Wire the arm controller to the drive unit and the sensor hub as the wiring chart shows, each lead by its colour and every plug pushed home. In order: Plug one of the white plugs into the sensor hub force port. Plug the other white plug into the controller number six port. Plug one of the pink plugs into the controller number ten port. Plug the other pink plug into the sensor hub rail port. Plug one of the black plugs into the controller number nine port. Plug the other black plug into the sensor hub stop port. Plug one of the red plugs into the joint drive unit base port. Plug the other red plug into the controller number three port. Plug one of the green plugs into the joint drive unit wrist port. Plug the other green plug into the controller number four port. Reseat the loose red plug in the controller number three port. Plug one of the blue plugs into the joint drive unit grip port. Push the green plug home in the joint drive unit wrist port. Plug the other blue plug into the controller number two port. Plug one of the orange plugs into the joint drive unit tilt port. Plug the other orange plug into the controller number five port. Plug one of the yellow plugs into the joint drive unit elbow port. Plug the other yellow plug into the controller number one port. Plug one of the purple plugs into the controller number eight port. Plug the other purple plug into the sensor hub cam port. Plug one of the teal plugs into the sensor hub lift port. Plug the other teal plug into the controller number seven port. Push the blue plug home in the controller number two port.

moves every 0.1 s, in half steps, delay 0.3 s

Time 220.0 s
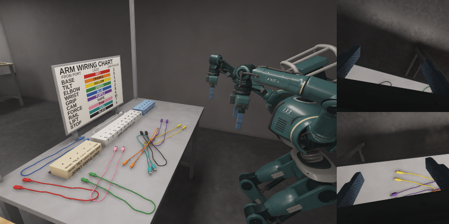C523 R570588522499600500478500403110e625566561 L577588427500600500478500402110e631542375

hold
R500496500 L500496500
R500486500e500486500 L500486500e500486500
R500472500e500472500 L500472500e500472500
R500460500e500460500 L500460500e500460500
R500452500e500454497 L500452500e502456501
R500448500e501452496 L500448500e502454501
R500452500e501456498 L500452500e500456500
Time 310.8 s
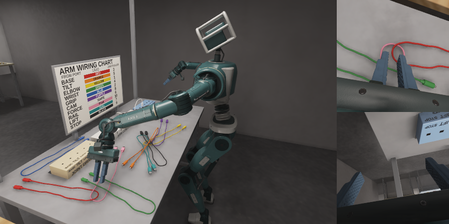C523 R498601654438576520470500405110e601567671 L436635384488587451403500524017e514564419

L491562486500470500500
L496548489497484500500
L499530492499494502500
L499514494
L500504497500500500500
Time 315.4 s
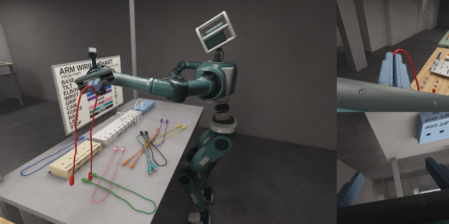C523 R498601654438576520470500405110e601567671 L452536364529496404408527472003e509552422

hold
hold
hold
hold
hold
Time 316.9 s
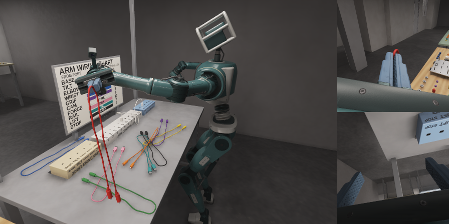C523 R498601654438576520470500405110e601567671 L452536364529496404408527472003e509552422

hold
hold
hold
hold
hold
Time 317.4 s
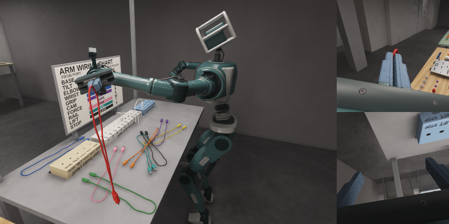C523 R498601654438576520470500405110e601567671 L452536364529496404408527472003e509552422

hold
hold
hold
hold
hold
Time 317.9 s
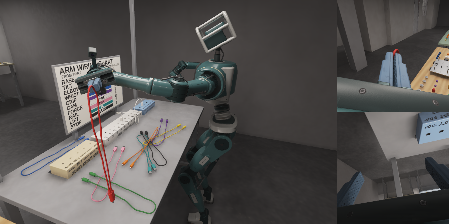C523 R498601654438576520470500405110e601567671 L452536364529496404408527472003e509552422

hold
hold
hold
hold
hold
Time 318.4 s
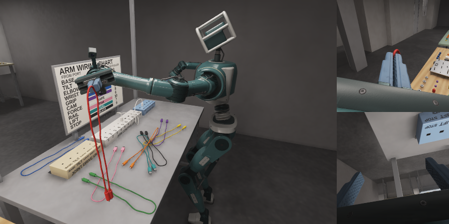C523 R498601654438576520470500405110e601567671 L452536364529496404408527472003e509552422

hold
hold
hold
hold
hold
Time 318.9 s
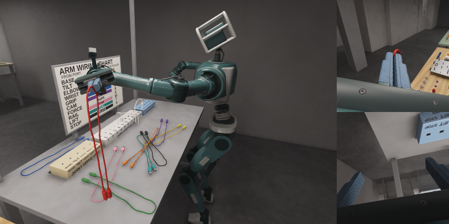C523 R498601654438576520470500405110e601567671 L452536364529496404408527472003e509552422

hold
hold
hold
hold
hold
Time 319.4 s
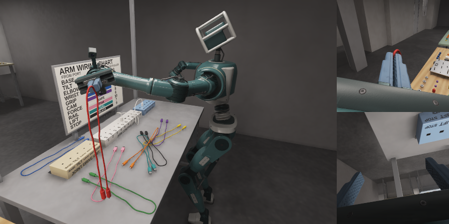C523 R498601654438576520470500405110e601567671 L452536364529496404408527472003e509552422

hold
hold
L477500511503508502500
L452500521506516505500
L425498534508526506500e476480522
